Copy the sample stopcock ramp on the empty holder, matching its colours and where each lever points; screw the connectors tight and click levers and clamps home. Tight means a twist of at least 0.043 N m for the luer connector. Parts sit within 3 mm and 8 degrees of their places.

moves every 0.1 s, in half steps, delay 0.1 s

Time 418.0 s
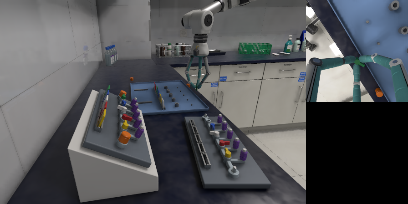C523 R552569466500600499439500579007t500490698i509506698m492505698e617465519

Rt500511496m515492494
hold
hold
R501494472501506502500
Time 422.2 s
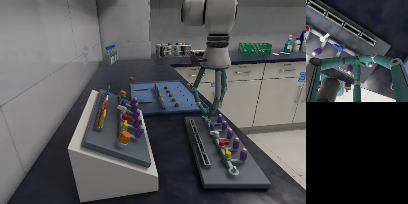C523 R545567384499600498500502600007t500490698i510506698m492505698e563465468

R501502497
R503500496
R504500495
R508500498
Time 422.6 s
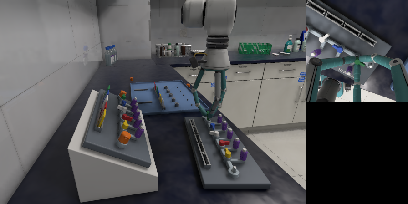C523 R545567384499600498500502600007t500490698i510506698m492505698e563466468

R508500502
R505498504
R500498504
R500500500
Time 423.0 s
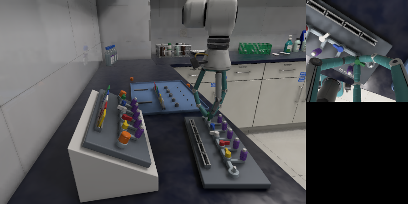C523 R545568384499600498500502600007t500490698i510506698m492505698e563466468

R501502497
hold
hold
R503500498t500510496i484488492
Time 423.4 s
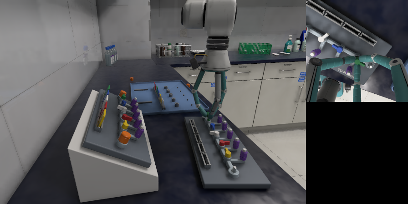C523 R545568384499600498500502600007t500490698i510506698m492505698e563466468

hold
hold
Rt500512496i482488491m515493494
Rt500513496i480488491m516492493
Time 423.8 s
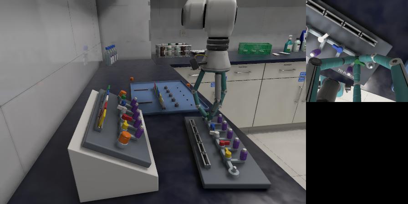C523 R545568384499600498500502600007t500490698i510505698m492505698e563466468

Rm517492493
hold
R502502499i481488491m516492494
R502506499
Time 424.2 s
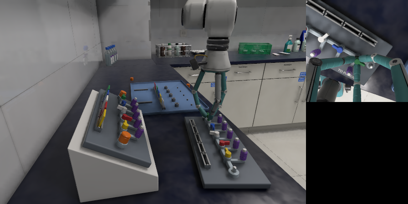C523 R545568384499600498500502600007t500490698i510505698m492505698e563466468

R502510499t500511496i482489492m515493494
R504512500i483489492m514493494
R504512500t500510497
R504512500i484490493m513494495
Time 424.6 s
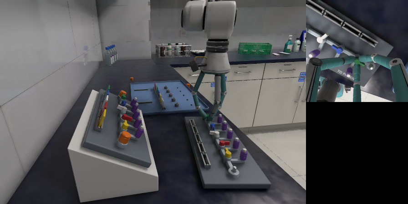C523 R545570384499600498500502600007t500490698i510505698m492505698e563467467

hold
Ri483489492m514493494
Rt501511496i482489492
Rt501513496i480487491m517491493
Rt501514495i478487490m518490492
Rt501515495i478486489
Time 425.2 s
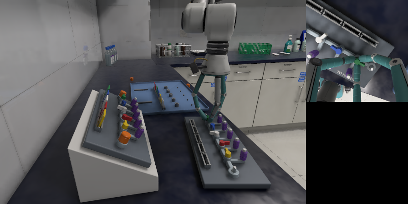C523 R545571384499600498500502600007t500490698i510505698m492505698e563467467

Rt501514495
Ri479487490
hold
R502500499
R502496499t500511496i484490492m514493494
Rt500504499i494496498m505497498
Rt500499500i501500500m499500500
Rt500499500i501500500m499501500
Rt500498500i501501500m499501500
Rt500498500i502501500m499501500
Rt500497500i503502500m497501500
Ri502501500m498501500
Rt500498500m497502500
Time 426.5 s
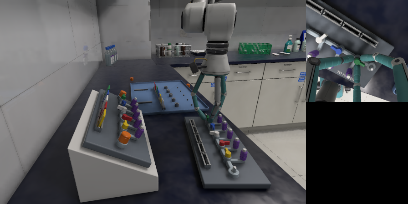C523 R545571384499600498500502600017t500485699i514508699m488507698e563467467

Rt500498501i501501501m497502501
Rt500498501m497502501
Ri501501501
Rt500499500i501501500
hold
Rm499500500
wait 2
R503476514502504499500
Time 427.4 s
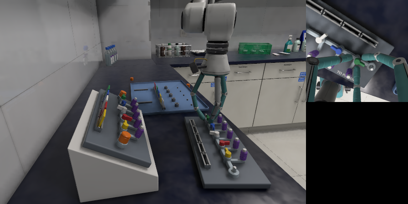C523 R545571384499600498500502600024t500482699i516509699m484509699e563467467

R503458535502512499500t500497500i502501500m498502500e518478540
R503452576500526500500t500496500i503502500m497502500e539476579
R505462616500538500500e560480608
R505478653500550500500e584488634
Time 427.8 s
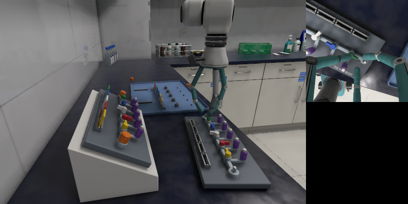C523 R545565393498600498510502599030t500478700i518511699m482511699e567464476

R506488671501558497500
R506492680501560497500
R507496681501562497500
R505496682502562499500
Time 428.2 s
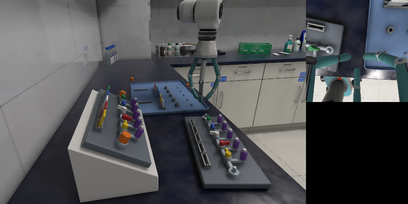C523 R545564420499600498540502592031t500478700i519511699m481511699e583464497

R505496682502562499500
R505496682502562499500
R506496684502562499500
R506496684502562499500
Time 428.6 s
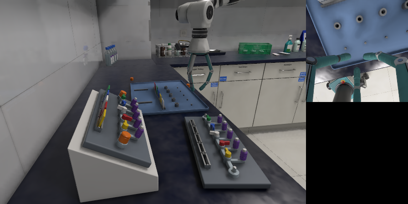C523 R545564449499600499568501573031t500478700i519511699m481511699e603465513

R506496684502562499500e616502552
R505496682502562499500e604504543
R506498680502560499500e595506534
R506500664502556499500e575506524
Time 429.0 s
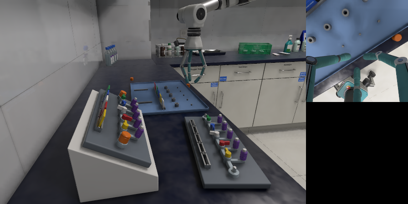C523 R545564477500600499588501547031t500478700i519511699m481511699e620465520

R506504643502548499500
R506514609502538499500
R504522578503526501500
R505520545503516501500
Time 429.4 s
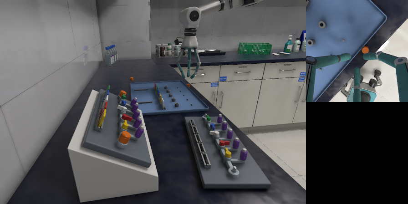C523 R546566497500600499597500526031t500478700i519511699m481511699e628465522

R503512521
hold
hold
R501498497500500500500
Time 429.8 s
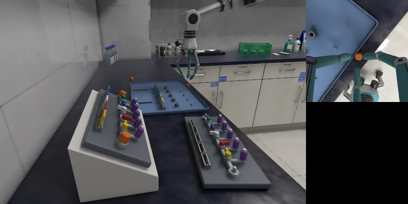C523 R546567500500600500597500522031t500478700i519511699m481511699e628465523

hold
hold
R500520496
R502544495
R502560495
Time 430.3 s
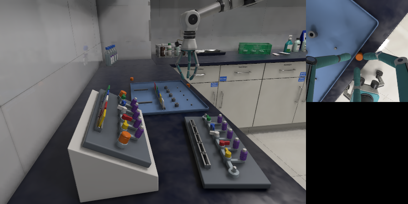C523 R546570499500600500597500523031t500478700i519511699m481511699e627465522

R501562497
R503544496
hold
hold
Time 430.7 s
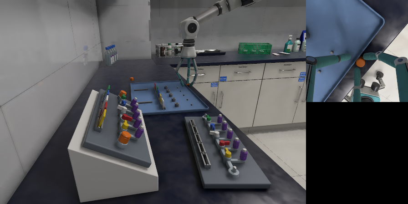C523 R546578499500600500597500523031t500478700i519511699m481511699e623465521

hold
hold
Rt500502500i498498500m502499500
Rt500505500i496497500m504498500
Rm504498500
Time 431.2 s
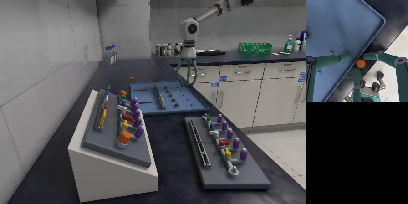C523 R546578499500600500597500523028t500479699i518510699m482510699e623465521

Rt500501500i498499500m501499500
Rt500502499i496498499m503498499
Rm504498499
R502498499m504498499
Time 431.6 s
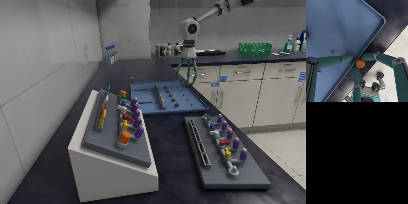C523 R546578499500600500597500523022t500483699i515508699m484509699e623465521

Rt500501500
hold
hold
R502494499
R501482497e507510501
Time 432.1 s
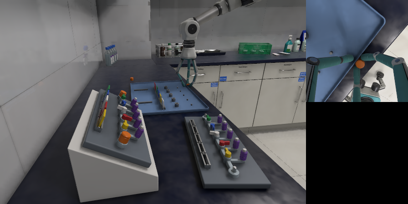C523 R546578499500600500597500523020t500485698i515508699m485508699e623465521

R501466497e514508504
R501454497
R503450498
R504462500
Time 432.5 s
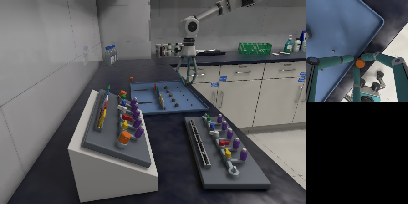C523 R546574499500600500597500523020t500485698i515508699m485508699e626466522

R503476498
hold
hold
hold
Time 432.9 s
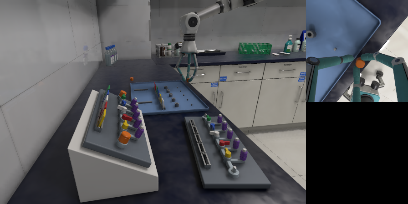C523 R546571499500600500597500523020t500485698i515508699m485507699e627466522

R483498503501500506500
R462500510502500512500
R436504517504500519500
R424508519504500523500
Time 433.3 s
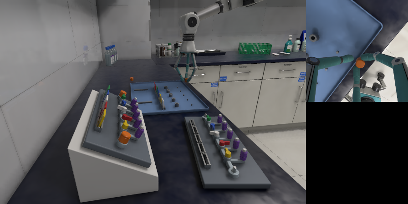C523 R541571500495600501597504523020t500485698i515508699m485507699e625466522

R429516517504500523500
R448524513504500519500
R470526508
R486522503501500506500
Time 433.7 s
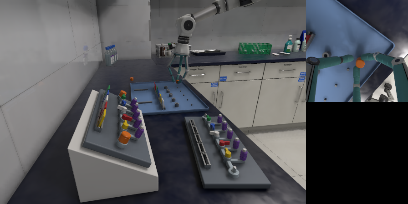C523 R531574503486599503596513523020t500485698i515508699m485507699e621466521

R496516500
R502510499
R503504498
hold
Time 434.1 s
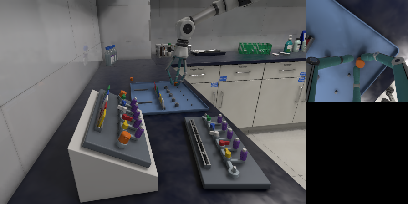C523 R530577503485599503596514523020t500485698i515508699m485507699e620466520

hold
hold
hold
Rt500498500i499500499m501500499
